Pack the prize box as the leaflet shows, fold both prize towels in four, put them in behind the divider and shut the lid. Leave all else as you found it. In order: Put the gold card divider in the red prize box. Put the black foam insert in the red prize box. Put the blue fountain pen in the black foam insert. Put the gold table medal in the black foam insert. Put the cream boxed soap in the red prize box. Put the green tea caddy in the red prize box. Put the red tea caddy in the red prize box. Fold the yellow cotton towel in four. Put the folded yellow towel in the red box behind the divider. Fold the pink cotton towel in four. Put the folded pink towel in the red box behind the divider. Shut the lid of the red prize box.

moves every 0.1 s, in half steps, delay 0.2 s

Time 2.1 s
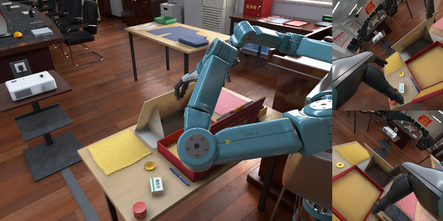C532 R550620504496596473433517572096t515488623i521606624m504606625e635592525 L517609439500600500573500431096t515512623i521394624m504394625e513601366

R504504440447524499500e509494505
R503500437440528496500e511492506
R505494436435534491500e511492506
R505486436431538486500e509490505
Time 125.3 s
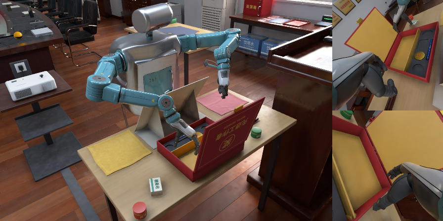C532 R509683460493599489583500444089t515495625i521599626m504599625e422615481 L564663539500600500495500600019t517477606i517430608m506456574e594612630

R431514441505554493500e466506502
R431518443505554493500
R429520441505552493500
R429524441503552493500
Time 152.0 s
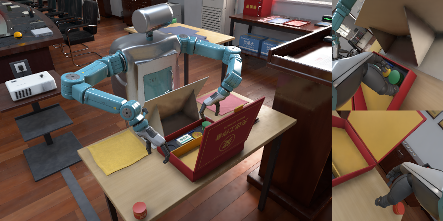C532 R480677441500600501580501440069t515505625i521589625m504589625e397613486 L550683531500600500593500536057t515489624i521418625m504417625e589630606

R459530406498520500500 L520468511500444502500
R459530404498520500500 L520468511500444500500
R459530406498520500500 L522466510500444500500e510466545
R464534411498518500500 L522466512500444500500e507466541
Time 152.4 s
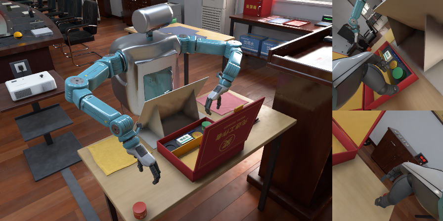C532 R471684420500600501571501429069t515505625i521589625m504589625e402618484 L554676533500600499571500571057t515489624i521418625m504417625e593625617

R470540420498516500500 L522468512500444502500e504470536
R479546447498510500500 L520468513500444502500
R490542475 L520468511500444500500
R497526494498502500500 L518468513502446500500
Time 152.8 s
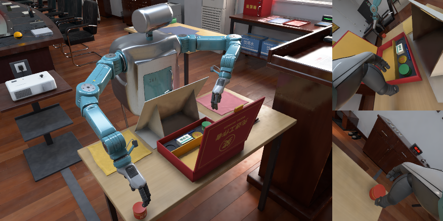C532 R464692405500600501562501422069t515505625i521589625m504589625e413625482 L559669536500600500537500593057t515489624i521418625m504417625e594618626

R502510500 L518470511502450500500
R502502500 L516476507500458500500
L511484504500470500500
L505490503500484500500
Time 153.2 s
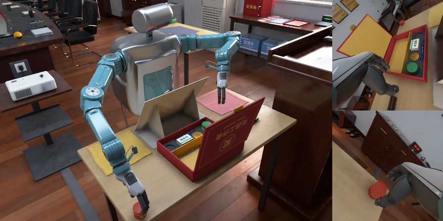C532 R464695404499600500562500421069t515505625i521589625m504589625e415627482 L563663538501600500502500600057t515489624i521418625m504417625e594615629

hold
hold
hold
R500516500500500498500
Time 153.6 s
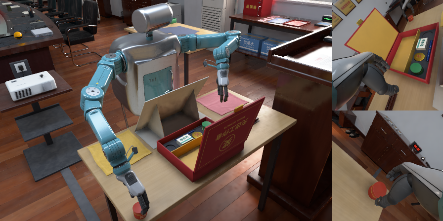C532 R464695404499600500562500421069t515505625i521589625m504589625e415627482 L563662539501600500495500600057t515489624i521418625m504417625e594615629

R502534500
R502542500
R502536500
R500522500
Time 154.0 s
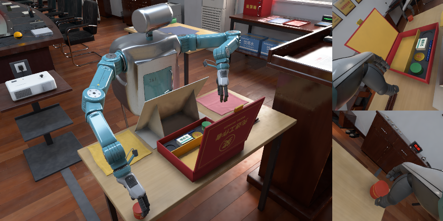C532 R464701404500600500562500421069t515505625i521589625m504589625e417631482 L563662539501600500495500600057t515489624i521418625m504417625e594615629

hold
hold
R500500500502500500500
hold
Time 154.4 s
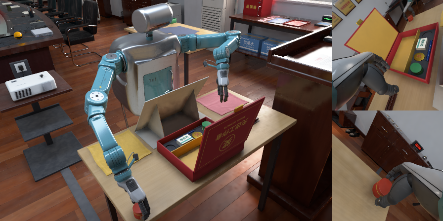C532 R464704404500600500562500421069t515505625i521589625m504589625e418633483 L563662539501600500495500600057t515489624i521418625m504417625e594615629

hold
R500500500
Rt500503500i500495500m500495500
hold
Rm500495500
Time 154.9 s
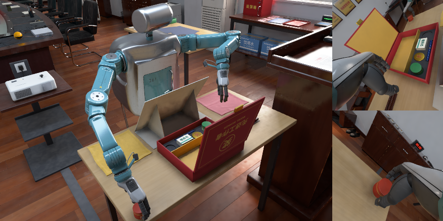C532 R464704404500600501562500421068t516505625i521588625m504588625e418633483 L563662539501600500495500600057t515489624i521418625m504417625e594615629

Rt500503500i500495500m500495500
Ri500495500m500495500
Ri500495500m500495500
Rt500503500i500495500m500495500
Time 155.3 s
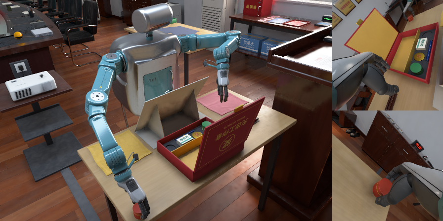C532 R464704404500600501562500421058t516509625i521581625m504582625e418633483 L563662539501600500495500600057t515489624i521418625m504417625e594615629

Ri500495500m500495500
Rt500503500i500495500m500495500
Rt499504500i500495500m500495500
Rt499499500i500498500m500495500
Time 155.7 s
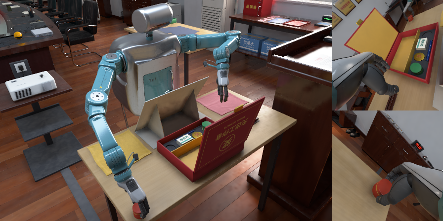C532 R464704404500600500562500421049t516511625i521575626m504575625e418633483 L563662539501600500495500600057t515489624i521418625m504417625e594615629

Rt500501500m500499500
Rt501506499i500497499m500499499
Rt501511499i500494499m500498499
Rt501512499i500493499
Rt500512499i500491499m500495499
hold
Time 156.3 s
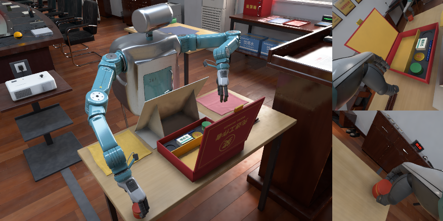C532 R464704404500600501562500421046t515512624i521573625m504574625e418633483 L563662539501600500495500600057t515489624i521418625m504417625e594615629

hold
Rt501512499
R500498502
R503484508500496500500
